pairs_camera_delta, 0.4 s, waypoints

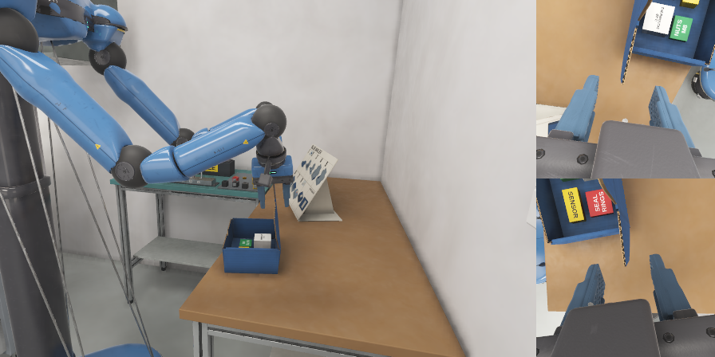R 16 58 827, 6 80 60, 100 -7 -2, 50. L 14 -28 1171, 11 99 -13, -99 11 -1, 55. Base. Camera 507, 3 -97 -25

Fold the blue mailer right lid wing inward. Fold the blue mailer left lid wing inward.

R: position x=-1 y=-1 z=+0 rotation rx=+0.0 ry=+0.0 rz=-0.1 | L: position x=+5 y=-1 z=+1 rotation rx=-0.1 ry=+1.7 rz=+1.5 grip=-7 | base forward=+0 left=+0 turn_left=+0.0
